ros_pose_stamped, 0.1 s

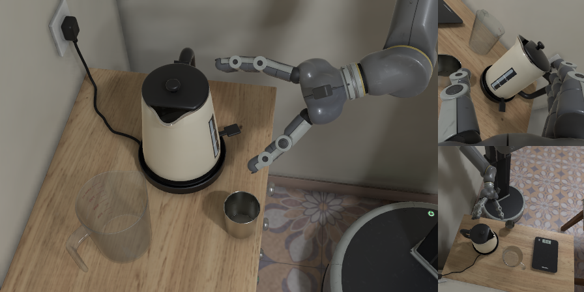R 444 -384 185, 82 -48 -32, -24 -78 57, 152, tips 0 -92 176, 30 90 178, 0 90 178, -30 90 178. Camera 817 41 886, -34 -46 -82, -80 60 0
pose: {position: {x: 0.4445, y: -0.3836, z: 0.1853}, orientation: {x: 0.810, y: 0.047, z: 0.486, w: 0.325}}
gripper: {position: 0.1523}
thumb: {thumb_x: 0.0000, thumb_y: -0.0925, thumb_z: 0.1760}
index: {index_x: 0.0303, index_y: 0.0903, index_z: 0.1782}
middle: {middle_x: 0.0000, middle_y: 0.0903, middle_z: 0.1782}
ring: {ring_x: -0.0303, ring_y: 0.0903, ring_z: 0.1782}

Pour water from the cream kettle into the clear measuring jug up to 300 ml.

pose: {position: {x: 0.4436, y: -0.4003, z: 0.1690}, orientation: {x: 0.784, y: -0.065, z: 0.531, w: 0.315}}
thumb: {thumb_x: 0.0000, thumb_y: -0.0923, thumb_z: 0.1761}
index: {index_x: 0.0303, index_y: 0.0901, index_z: 0.1782}
middle: {middle_x: 0.0000, middle_y: 0.0901, middle_z: 0.1782}
ring: {ring_x: -0.0303, ring_y: 0.0901, ring_z: 0.1782}
